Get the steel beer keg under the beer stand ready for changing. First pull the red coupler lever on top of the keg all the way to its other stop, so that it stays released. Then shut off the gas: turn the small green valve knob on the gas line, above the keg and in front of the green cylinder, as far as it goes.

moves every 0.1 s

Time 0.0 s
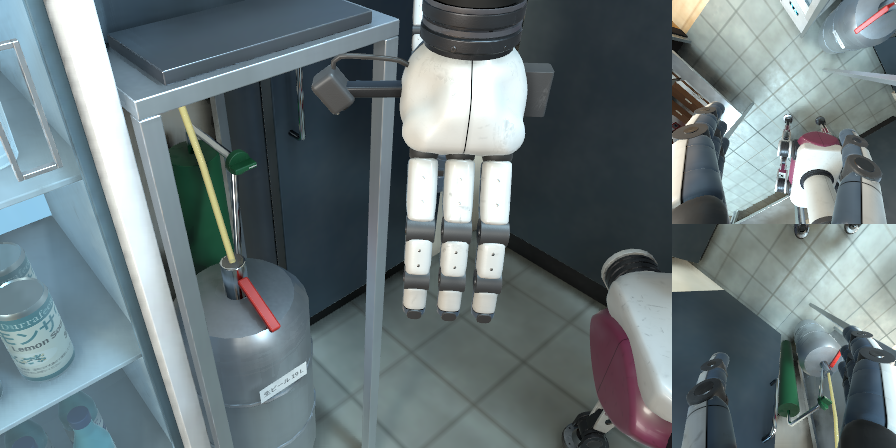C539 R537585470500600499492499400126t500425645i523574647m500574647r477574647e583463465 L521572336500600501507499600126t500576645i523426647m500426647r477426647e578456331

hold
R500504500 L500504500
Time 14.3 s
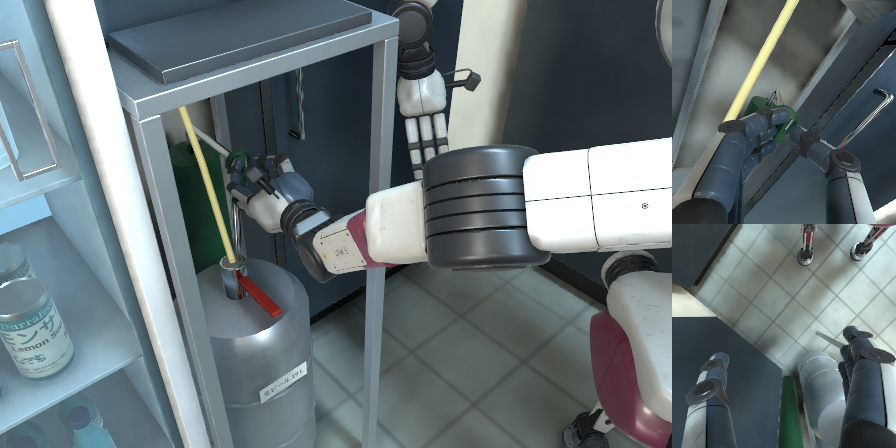C539 R542631470523597497491499400126t500425645i523574647m500574647r477574647e556500467 L464625443444500583573454550014t500515644i523498643m500483647r477484647e531573344

L516499474491501507500t500508500i500486501m500493500r500493499
L522499466489501506500t500517501i500481503m500485500r500485500e490476463
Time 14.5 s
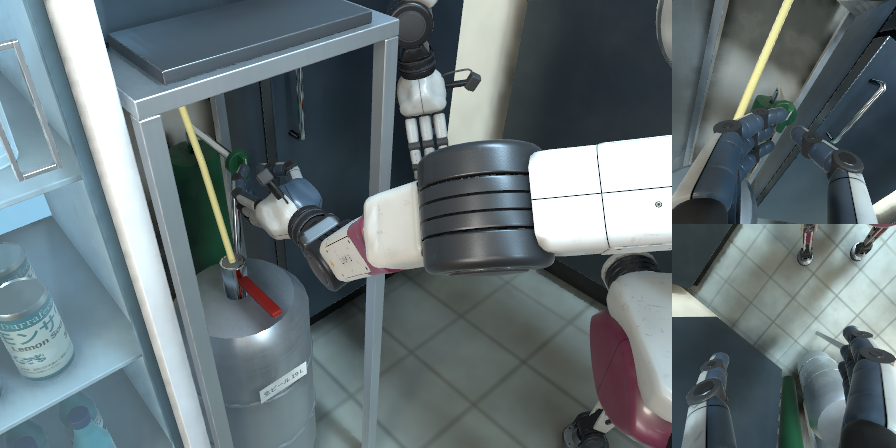C539 R542631470523597497491499400126t500425645i523574647m500574647r477574647e556501467 L468625437444503583575461553022t500519644i523491643m500479647r477481647e529568339

L524498460488501507500t500524501i500475504m500479500r500479500
L525498458488501507500t500529501i500472504m500476500r500476501
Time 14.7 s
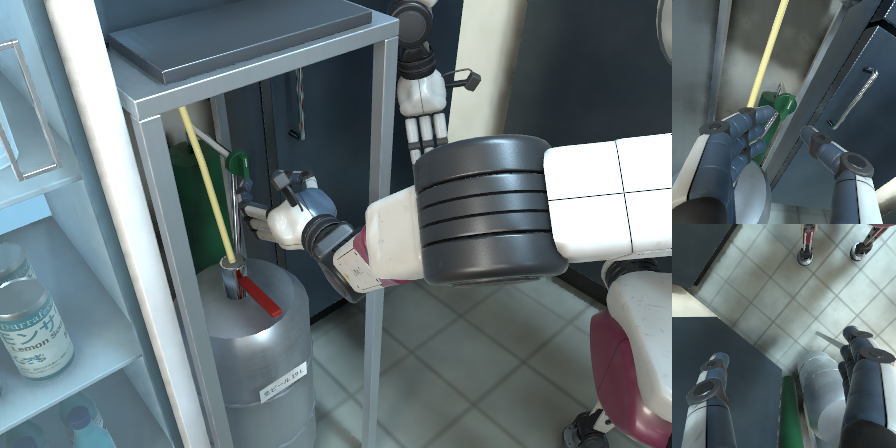C539 R542631470523597497491499400126t500425645i523574647m500574647r477574647e556501467 L474624428444508582577470556048t500532645i523476646m500466647r477468647e527563330

L525498458488501507500t500530501i500467502m500473500r500473500
L524496457489501506500t500531500i500465500m500472500r500474500
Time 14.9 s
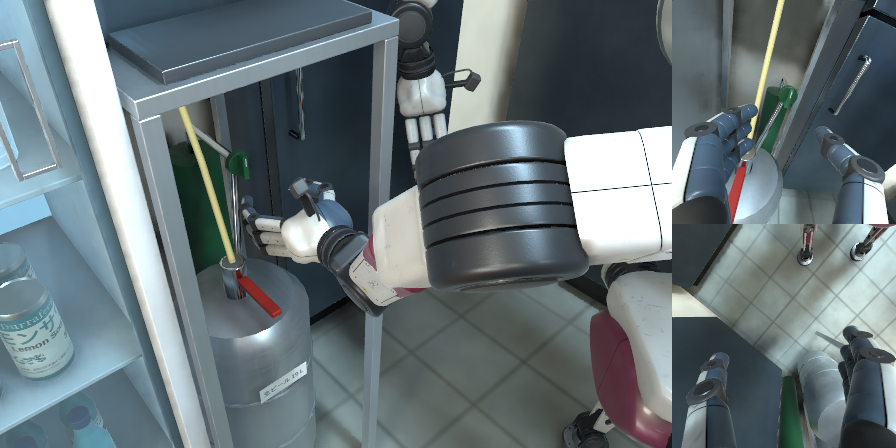C539 R542631470523597497491499400126t500425645i523574647m500574647r477574647e556501467 L479624419443512581578478558082t500549646i523456648m500450648r477451648e527557323

L523494455489501506500t500531499i500466499m500473499r500472499
L521495455490501506500t500521499i500480499m500484499r500483500
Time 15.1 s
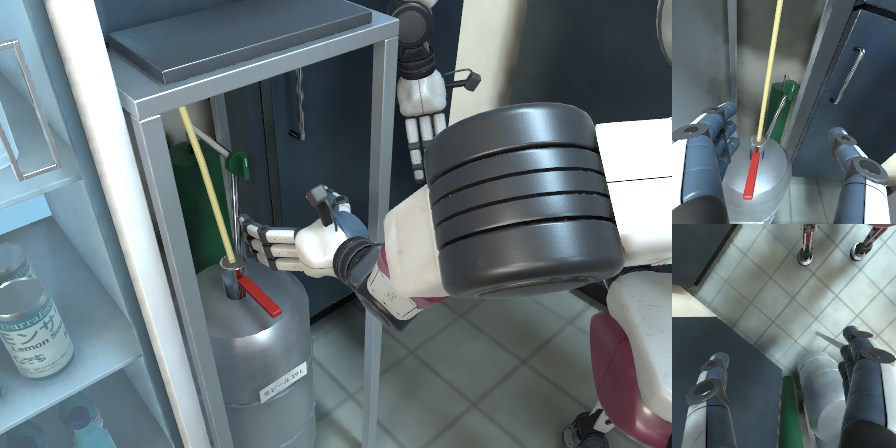C539 R542631470523597497491499400126t500425645i523574647m500574647r477574647e556501467 L483623409443516580579486559118t500568646i523434648m500432647r477434648e527551316

L519495457490501506500t500511499i500489499m500490499r500490499
L516496465492501505500t500505499i500495499r500495499
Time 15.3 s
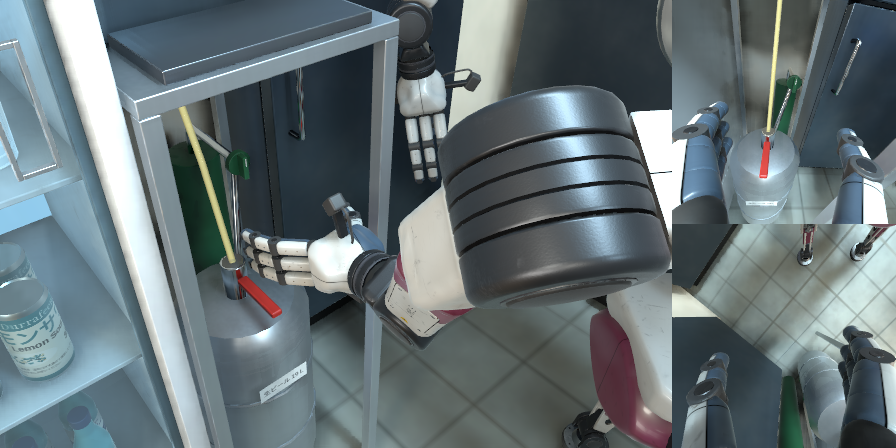C539 R542631470523597497491499400126t500425645i523574647m500574647r477574647e556501467 L487622401442519579580494560126t500574645i523429647m500427647r477429647e528546310

L512496475494501504500
L507499487
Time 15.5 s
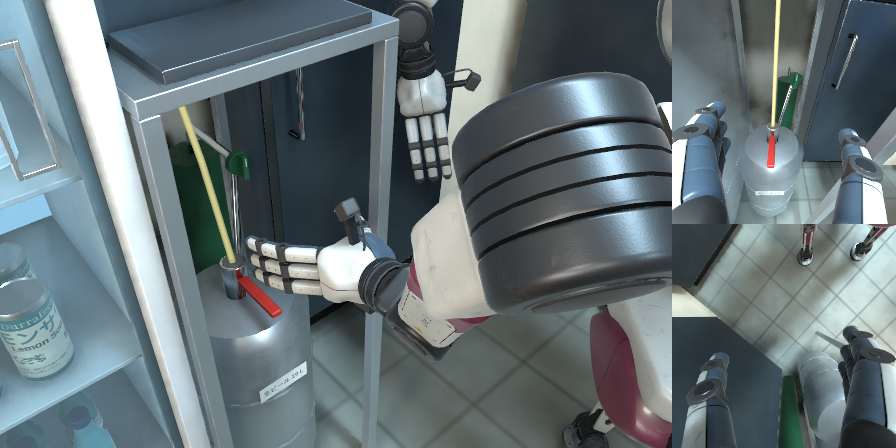C539 R542631470523597497491499400126t500425645i523574647m500574647r477574647e556501467 L490621396442521579580498560126t500575645i523427647m500426647r477427647e529543306

L502500495
hold
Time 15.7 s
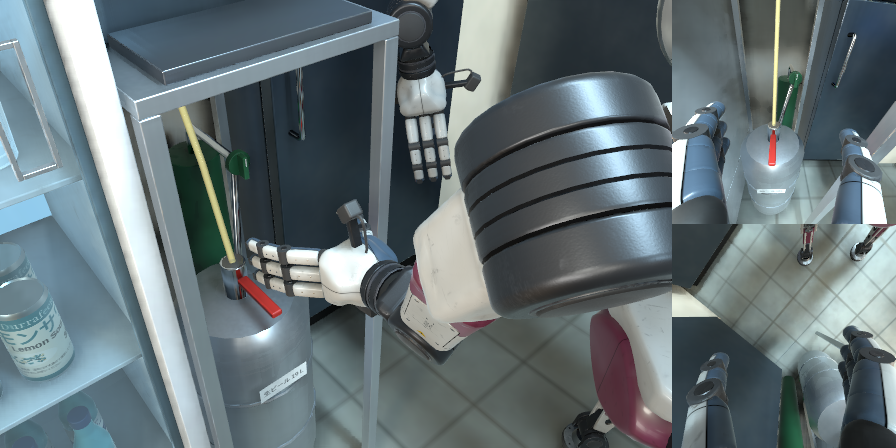C539 R542631470523597497491499400126t500425645i523574647m500574647r477574647e556501467 L490621396442521579580498559126t500576645i523427647m500426647r477427647e529542305

hold
hold
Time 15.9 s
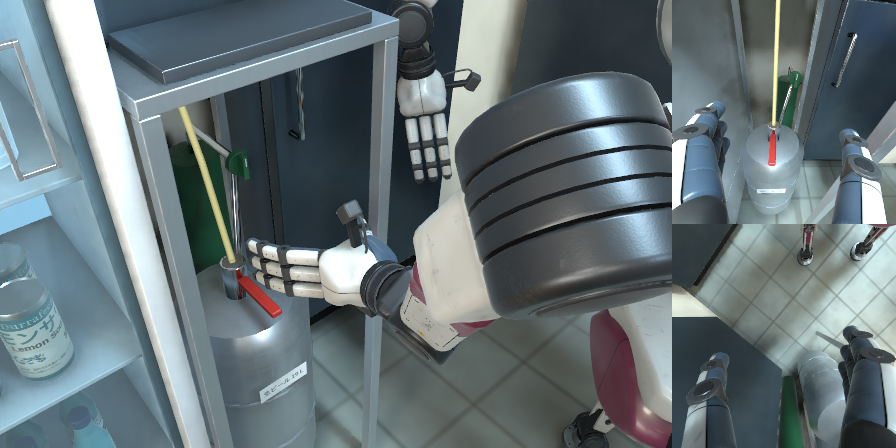C539 R542631470523597497491499400126t500425645i523574647m500574647r477574647e556501467 L490621396442521579580498559126t500576645i523427647m500426647r477427647e529542305

hold
hold
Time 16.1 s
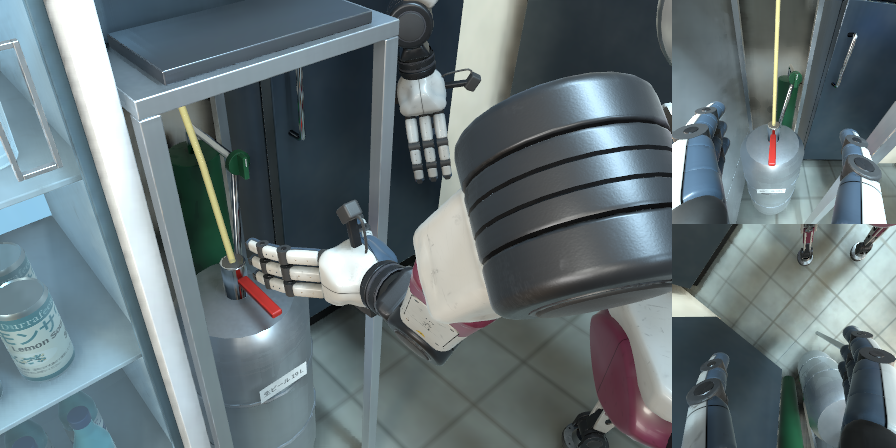C539 R542631470523597497491499400126t500425645i523574647m500574647r477574647e556501467 L490621396442521579580498559126t500576645i523427647m500426647r477427647e529542305

hold
hold
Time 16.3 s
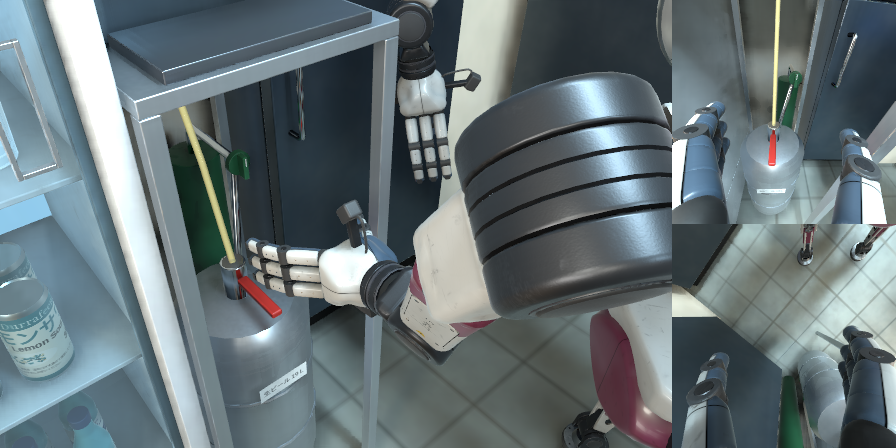C539 R542631470523597497491499400126t500425645i523574647m500574647r477574647e556501467 L490621396442521579580498559126t500576645i523427647m500426647r477427647e529542305

hold
hold
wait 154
done
